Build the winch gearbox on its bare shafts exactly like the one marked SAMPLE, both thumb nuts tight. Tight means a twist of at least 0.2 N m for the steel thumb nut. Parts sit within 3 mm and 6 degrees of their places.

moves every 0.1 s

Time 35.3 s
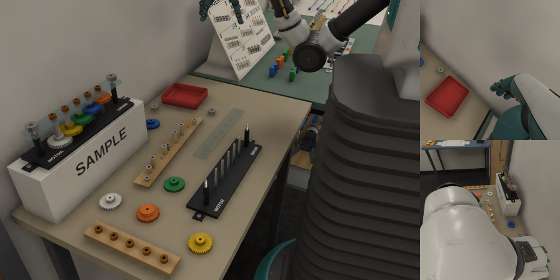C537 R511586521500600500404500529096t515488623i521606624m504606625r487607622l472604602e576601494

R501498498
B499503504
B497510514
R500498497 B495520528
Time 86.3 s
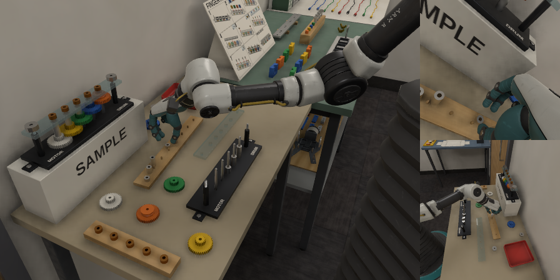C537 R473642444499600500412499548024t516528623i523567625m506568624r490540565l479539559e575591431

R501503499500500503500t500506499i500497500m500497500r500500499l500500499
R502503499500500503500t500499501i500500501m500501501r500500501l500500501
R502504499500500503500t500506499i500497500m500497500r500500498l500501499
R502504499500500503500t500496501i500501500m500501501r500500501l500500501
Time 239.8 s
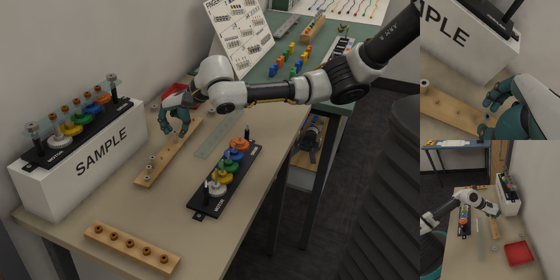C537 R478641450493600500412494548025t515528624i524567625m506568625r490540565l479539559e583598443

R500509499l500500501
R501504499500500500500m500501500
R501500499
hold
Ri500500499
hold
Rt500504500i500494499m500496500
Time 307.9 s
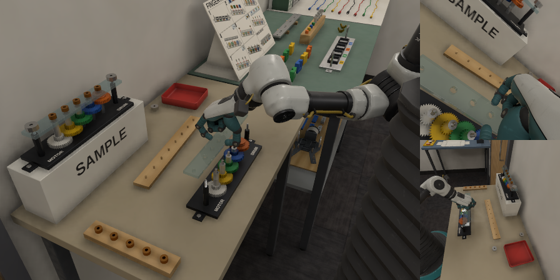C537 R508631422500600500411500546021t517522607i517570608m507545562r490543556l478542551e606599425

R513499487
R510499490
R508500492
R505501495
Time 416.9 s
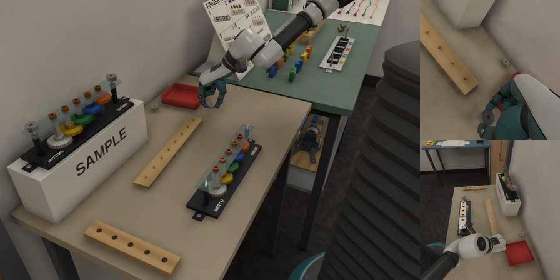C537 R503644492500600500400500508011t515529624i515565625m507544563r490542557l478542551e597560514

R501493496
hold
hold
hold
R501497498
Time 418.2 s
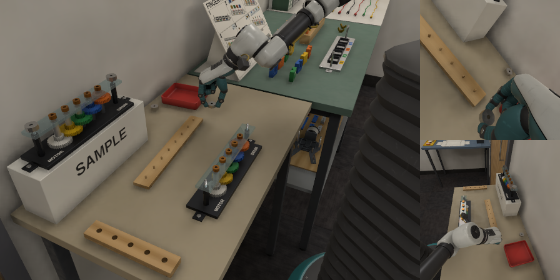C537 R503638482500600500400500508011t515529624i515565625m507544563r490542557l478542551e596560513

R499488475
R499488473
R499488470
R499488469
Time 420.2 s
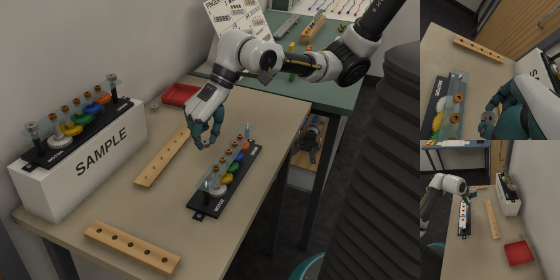C537 R500624414500600500426500433009t515530624i515564625m507544563r490542557l478542551e588596459

R501497469499485500500
R501497471500486500500t501508498i501492498
R501497473500488500500t501507498
R501498475500491500500
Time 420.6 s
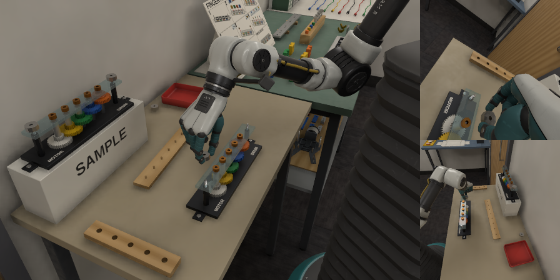C537 R500624402500600500441500419009t515530624i515563625m507544563r490542557l478542551e584596448

R501498477500493500500
R502499480
R502499483
R501502487
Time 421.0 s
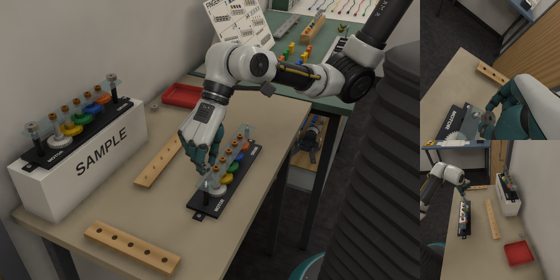C537 R500624393500600500446500416009t515530624i515563625m507544563r490542557l478542551e583595439

R501504491
R501505496
R501504498
R501502500
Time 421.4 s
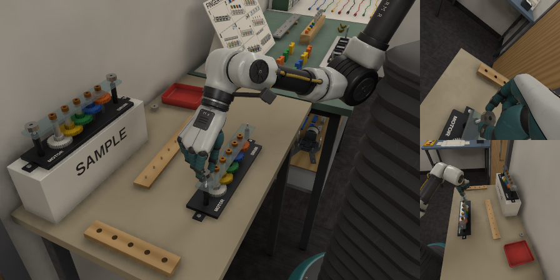C537 R500626391500600500446500416009t515530624i515563625m507544563r490542557l478542551e584595437

hold
hold
hold
hold
R502499498501500503500
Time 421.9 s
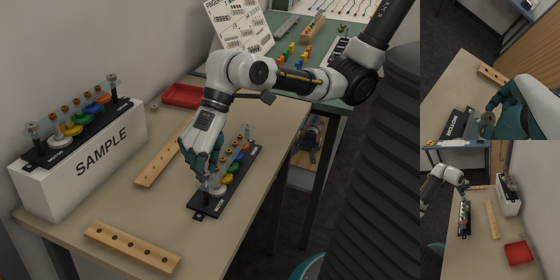C537 R500627391500600500446500416009t515530624i515563625m507544563r490542557l478542551e584595437

R503500497502500505500
R504501496503500506500
R503500497503500507500
hold
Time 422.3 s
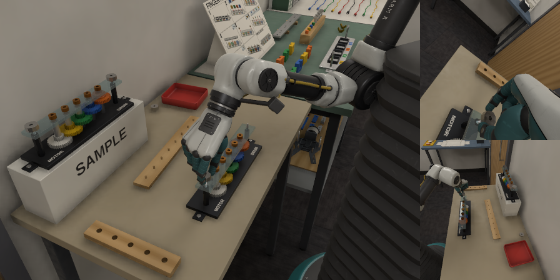C537 R500628390491600504446498416009t515530624i515563625m507544563r490542557l478542551e588597434

R502499499
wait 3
R501499500
hold
hold
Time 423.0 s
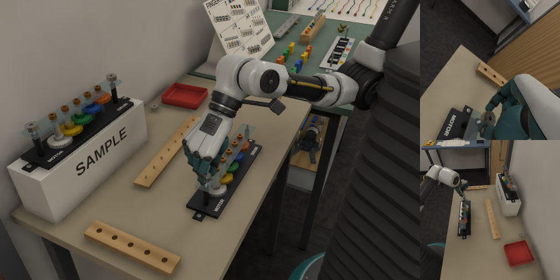C537 R500628390491600504446498416009t515530624i515563625m507544563r490542557l478542551e589597434

R501500500
hold
R501500499
R501500499
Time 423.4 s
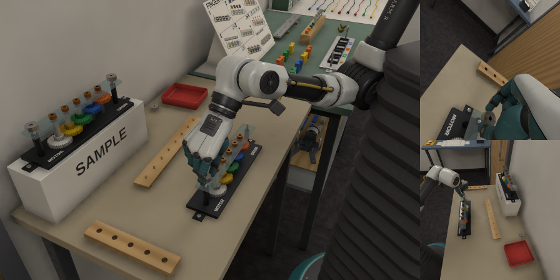C537 R500629390491600504446498416009t515530624i515563625m507544563r490542557l478542551e589597434

R501500499
R501500500
R501500500
R501501499
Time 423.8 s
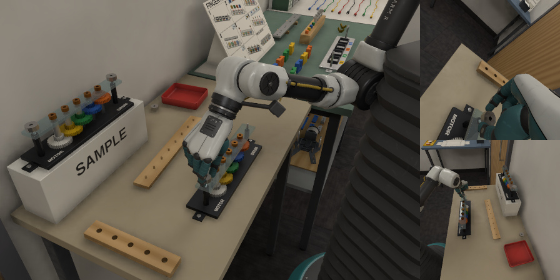C537 R500629390491600504446498416009t515530624i515563625m507544563r490542557l478542551e589597434

R501501499
hold
R501500499i501493498
hold
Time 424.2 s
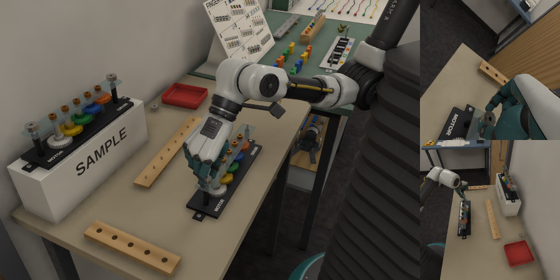C537 R500630390491600504446498416009t516529624i515563625m507544563r490542557l478542551e589597434

Rt500508498
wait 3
R500499499
R500500499
hold
R501499499t500510498i502492498
R500498499t500511497i502491497r500501499
R500499499
Rm500501499
hold
hold
Rt500510498i501493498
Rt500504499i500497499
Rt500499500i500501500
Rt500497500i500503500
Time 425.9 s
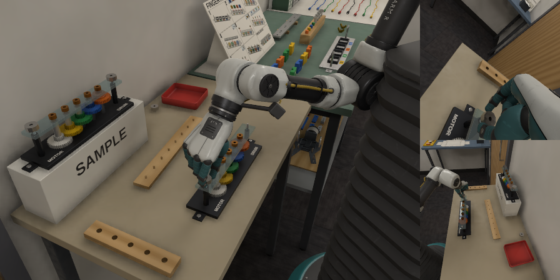C537 R500630390491600504446498416010t516528624i516563625m507545562r490543556l478542551e589597434

Rt500496500i500505500
Rt500496500
hold
Ri500502500m500499505r500500503l500499503
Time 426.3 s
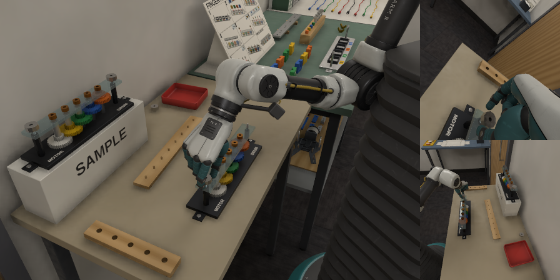C537 R500630390491600504446498416017t516524624i516567625m507545562r490543556l478542551e589597434

Ri500502501m500498507r500500504
R500498500500500499500t499499500i499503501m499499508r500499504l501497504
R499498501499500497500m499499507r500498506l501499505
R498499502499500496500r500497504
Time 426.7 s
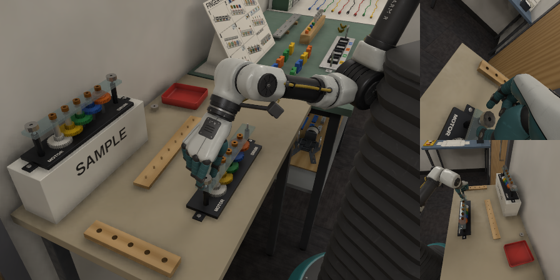C537 R500630390493600503446499416019t515523624i515571626m506543571r490542561l479539556e588597434

R498499502499499496500m500500502r500498503l500500503
R498498501498499496500m500501502r500500502l500500502
R497498501498500496500r500500502
R499498500499500497500l500500501
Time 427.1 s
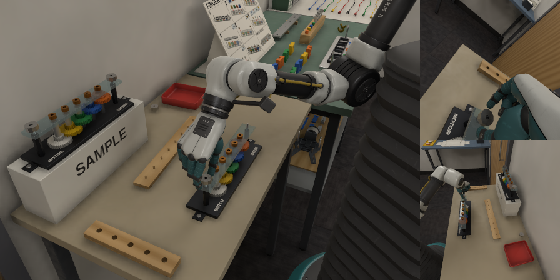C537 R499630391499600501446500416019t515523624i515571626m506544574r490540565l479539559e584596436

R500498500
hold
hold
Rt500503500i500495500
Rt500505500i500494500
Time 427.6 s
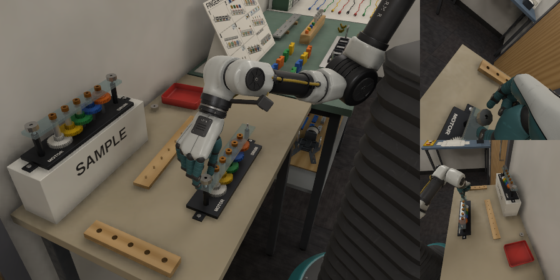C537 R498630391500600501447501415019t515523624i515570626m506544574r490540566l478539560e583595437

Ri500494500
Rt500504500i500494500
Rt500499500i500494500
Ri500493500
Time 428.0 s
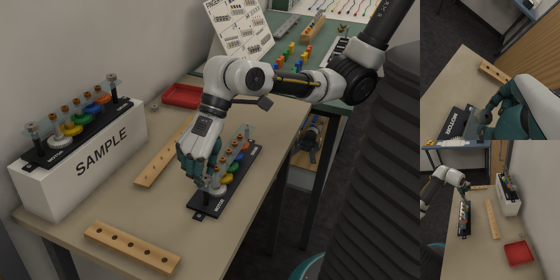C537 R498630391500600501447500415012t515526624i515564626m506544574r490540566l478539560e583595437

Rt501504499i501495498m500500499
Rt501509498i502492497m500500497r500500497l500500497
Rl501500497
Rt501509498i501491497m500500497r500500497
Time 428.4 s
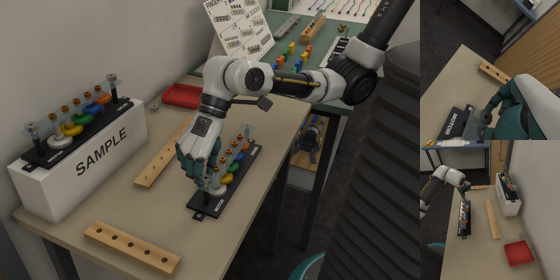C537 R498630391500600501447501415011t515527624i516562626m506544572r490540564l479539558e583595437

Rm500500497r500500497l501501498
Rm500500497l501500498
Rm500500497r500500497l500500498
Rt501509499m500500497r500500497l500500498
Rm500500497l500500498
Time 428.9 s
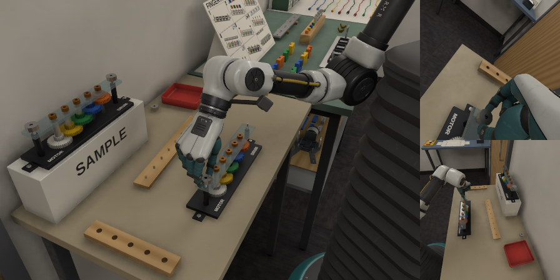C537 R498630391500600501447501415011t515527624i515562625m506544567r490540559l479540554e583595437

hold
Rt501509498m500500497r500501498l500501498
hold
hold
Rm500501498r500501499l500501499
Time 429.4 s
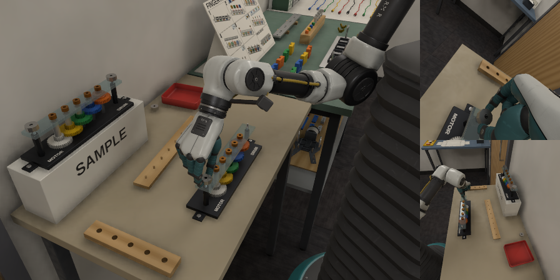C537 R498630391500600501447501415011t515527625i515563625m506545563r490541557l478541552e583595437

hold
hold
Rr499501499
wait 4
R502499499
hold
hold
Rt501510498
Rt500501499i500499499m500500502r500500501l500500501
Rt500495500i500505500r500499502l500499502
Rt497496500i503504500m500500503r500499503
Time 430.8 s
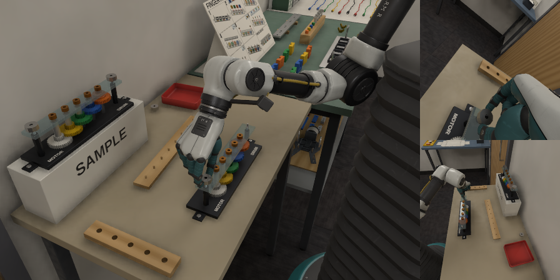C537 R499630391500600501447501415013t514526624i515564625m506545564r490542557l478541552e583595437

Rt492498500i509501500l501499502
R501498500t486504500i513496500m500500502r500500502l501500502
Rt486507500i513493500m500500502r500500502
Rt492508500i508492500
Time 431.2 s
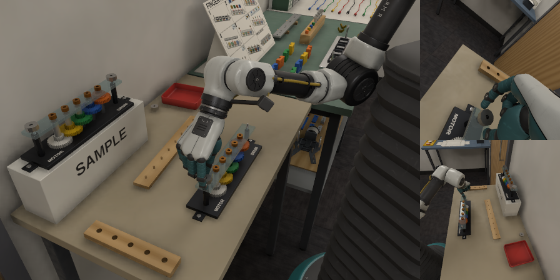C537 R499630391500600501447501415012t501527625i528563625m506545567r490541560l478541554e584595437

Rt500509500i500491499m500500502l500500501
Rt507511500i495490498r500500501
Rt508510499i493490497
Rt508505500i494493498
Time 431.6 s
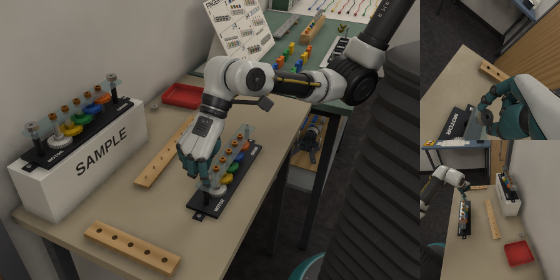C537 R499630391500600501447501415001t501535625i529557625m506545568r490541561l478541555e584595437

Rt509504500l500500501
Rt509504499i495494497
Rt510505499i495493497r500500501
Rt510505498i494493496m500500501
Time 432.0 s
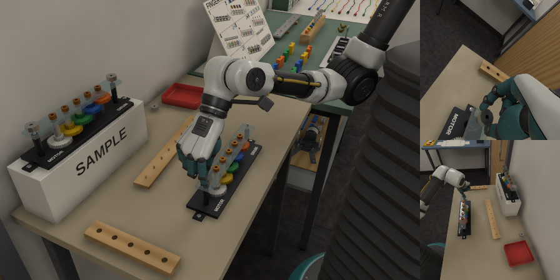C537 R499630391500600501447500415006t505532625i525560626m506545568r490541562l478541556e583595437

Rt510506498i493493497
Rt510507498
Rt509509497i495491497
hold
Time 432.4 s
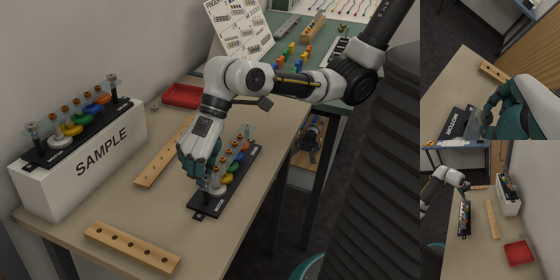C537 R499630391500600501447500415011t512528625i518562626m506545569r490541562l478541556e583595437

Rt503498500i498502500
Rt501495500i499505500
Rt499495500i501504500
Rt494498500i506502500
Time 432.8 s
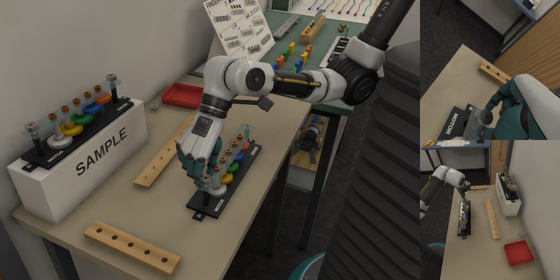C537 R499630391500600501447500415017t514524625i516566626m506545569r490541562l478541556e583595437

Rt488503500i511498500
Rt486507500i514494500
Rt489508500i510492500
Rt497509500i503492499
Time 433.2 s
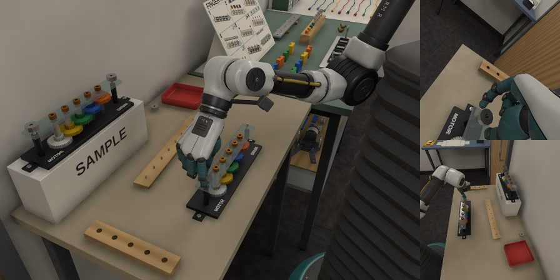C537 R499630391500600501447501415010t500528625i530562626m506545569r490541562l478541556e583595437

Rt504510499i496490498
Rt509511499i494489497
Rt509506500i495492498
Ri495493498
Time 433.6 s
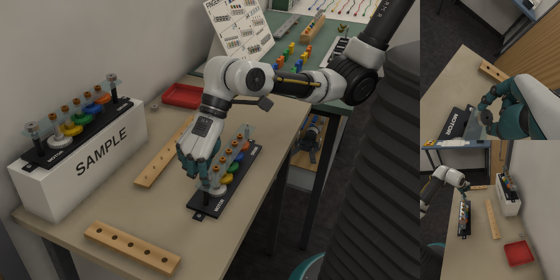C537 R499630391500600501447500415002t502534625i529558626m506545569r490541562l478541556e583595437

Rt509504499i494493497
Rt510504499i494493497
Rt510505498i493493496
Rt511505498i494492496
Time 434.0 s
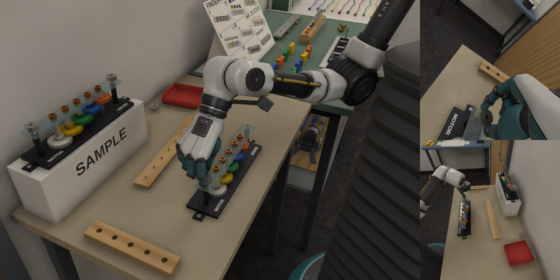C537 R499630391500600501447500415007t506531625i523561626m506545569r490541562l478541556e583595437

Rt511507498i494492497
Rt510508498i495491497
Rt509509498
Rt504498500i497500500
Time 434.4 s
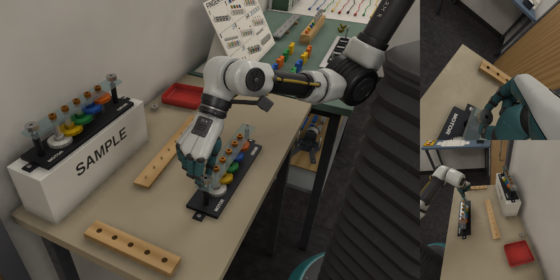C537 R499630391500600501447500415011t513528625i516563626m506545569r490541562l478541556e583595437

Rt502495500i499503500
Ri500504500
Rt497497499i504503499
Rt490500500i509500500
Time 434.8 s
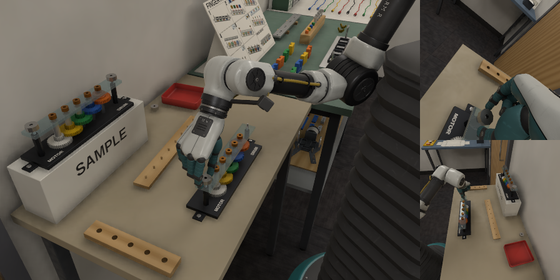C537 R499630391500600501447501415017t513524625i518567625m506545569r490541562l478541556e583595437

Rt485505500i513495500
Rt486507500i512493500
Rt493509499i506492499
Rt502510499i499491498
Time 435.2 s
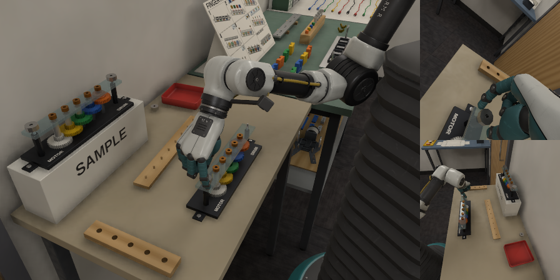C537 R499630391500600501447501415006t498531624i531559625m506545569r490541562l478541556e583595437

Rt508511500i495489498
Rt510507500i494491498
Ri495493498
Rt508504499i494493497
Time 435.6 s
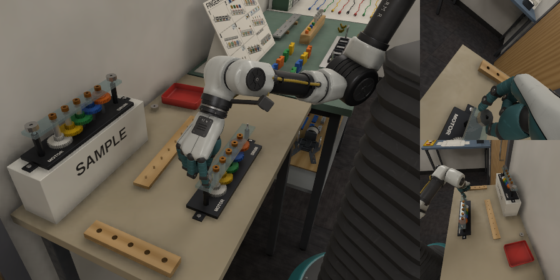C537 R499630391500600501447500415002t502534625i528558626m506545569r490541562l478541556e583595437

Rt509504499i494494497
Rt510505499i494494497
Rt511506499i494493497
Rt511507498i494492497
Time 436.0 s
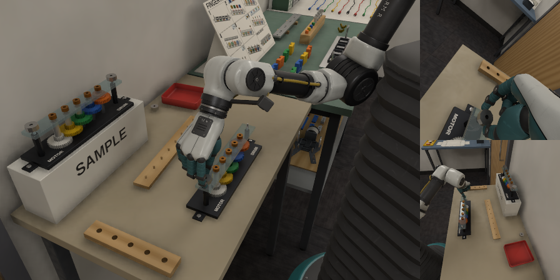C537 R499630391500600501447500415008t507530625i522561626m506545569r490541562l478541556e583595437

Rt511508498i495492497
Rt509509497i496491497
Rt504499499i496500499
Rt503497500i498502500
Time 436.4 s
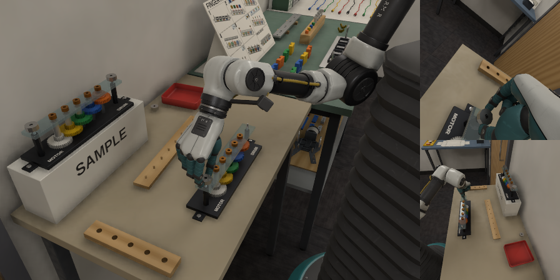C537 R498630391500600501447501415012t513527625i515563626m506545569r490541562l478541556e583595437

Rt501495500i499504500
Rt499496500i502503500
Rt493499500i507501500
Rt487504500i512497500
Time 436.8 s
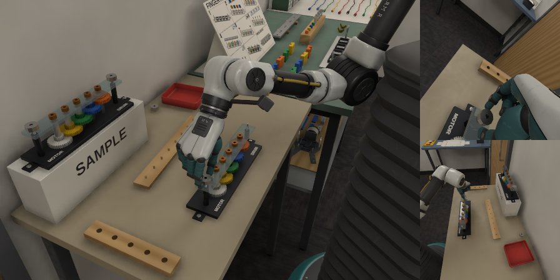C537 R499630391500600501447501415017t510523625i520566626m506545569r490541562l478541556e583595437

Rt486508500i514494500
Rt490508500i509492500
Rt499509500i502492499
Rt506510499i496490497
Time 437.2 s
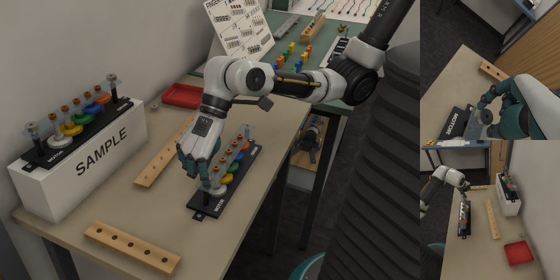C537 R499630391500600501447501415004t499533625i530558626m506545569r490541562l478541556e583595437

Rt509511499i494489497
Rt508505500i494492498
Rt508504500
Rt509504499i494493497
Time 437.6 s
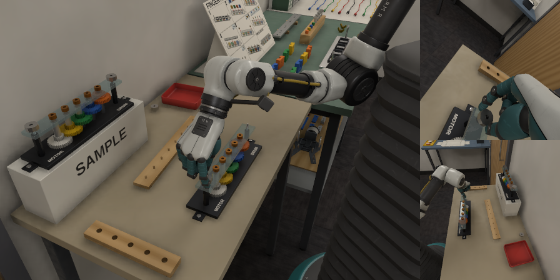C537 R499630391500600501447500415004t503533625i528558626m506545569r490541562l478541556e583595437

Rt510505498i494493496
R501499500t510505498i493493496
Rt510506498i493493497
Rt510507498i494492497
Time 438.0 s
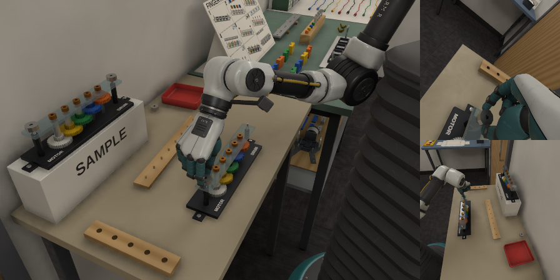C537 R499630391500600501447500415009t508529625i521562626m506545569r490541562l478541556e583595437

Rt509509498i496491497
hold
Rt502498500i498501500
Rt501495500i499504500
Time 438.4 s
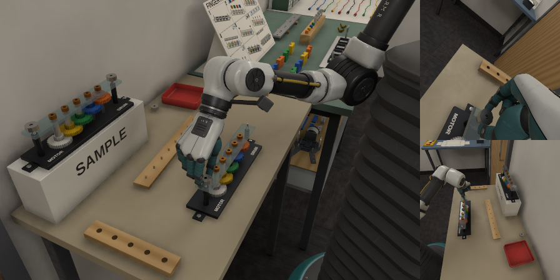C537 R499630391500600501447501415012t514527625i516564626m506545569r490541562l478541556e583595437

Rt500495500i500504500
Rt495497500i504502500
Rt489501500i510499500
Rt485506500i513495500
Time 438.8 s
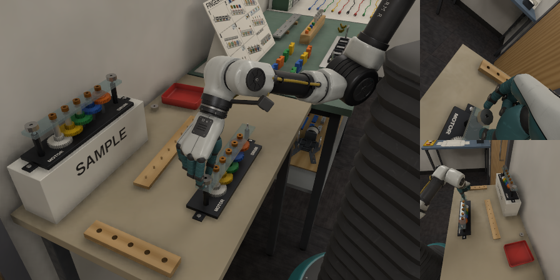C537 R499630391500600501447501415017t507524625i523566626m506545569r490541562l478541556e584595437

Rt488508499i512493499
Rt495509499i505492499
Rt504510499i498491498
Rt508511500i494489498
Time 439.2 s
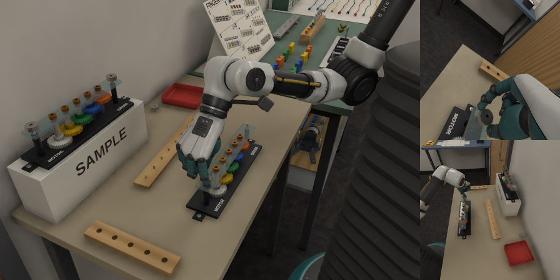C537 R499630391500600501447500415002t501534624i530557625m506545569r490541562l478541556e584595437

Rt509506500i494492498
Rt508505500
Rt509505499i495493497
Rt509505499i494494497
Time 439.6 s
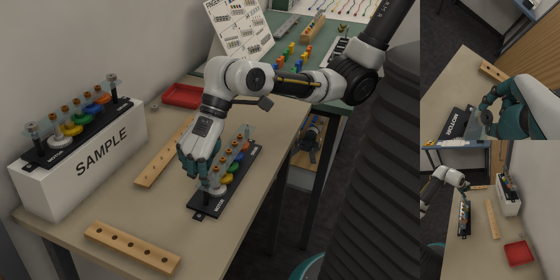C537 R499630391500600501447500415004t503533625i527558626m506545569r490541562l478541556e583595437

Rt510505499
Rt511505498i493493497
Rt511507498i494492497
Rt511508498i494492497
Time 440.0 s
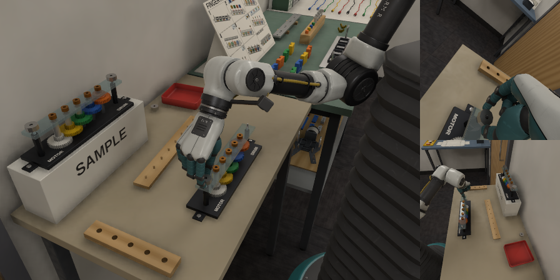C537 R499630391500600501447500415010t509529625i519562626m506545569r490541562l478541556e583595437

Rt509509498i496491497
Rt504499500i497500500
Rt502496500i499503500
Rt501495500i500504500
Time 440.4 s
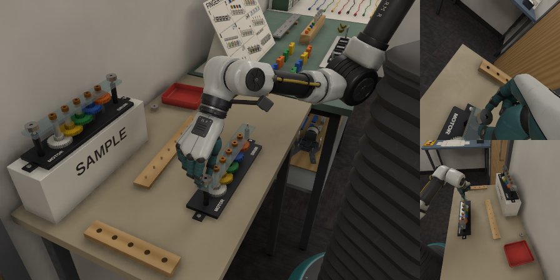C537 R499630391500600501447501415014t514526625i515565626m506545569r490541562l478541556e583595437

Rt498496499i503503499
Rt492500500i508500500
Rt487504500i513496500
Rt486508500i513493500
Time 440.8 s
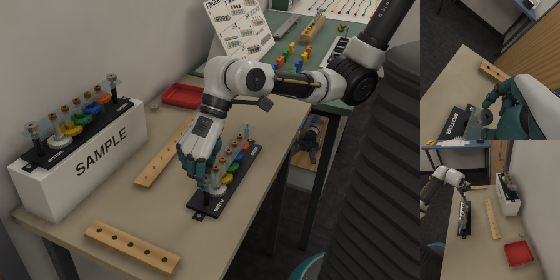C537 R499630391500600501447501415014t504525625i526564626m506545569r490541562l478541556e584595437

Rt492508499i508492499
Rt500509500i500491499
Rt507510500i495490498
Rt508510499i493490497
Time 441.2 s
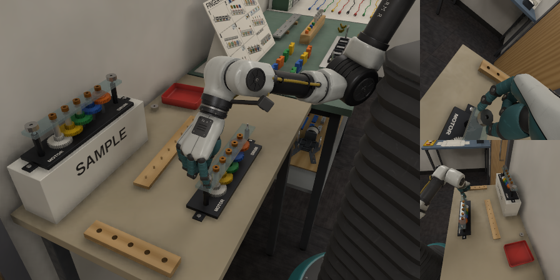C537 R499630391500600501447500415002t501534625i529557625m506545569r490541562l478541556e584595437

Rt508505500i494493498
Rt509504499
Ri495494497
Rt510505499i495493497
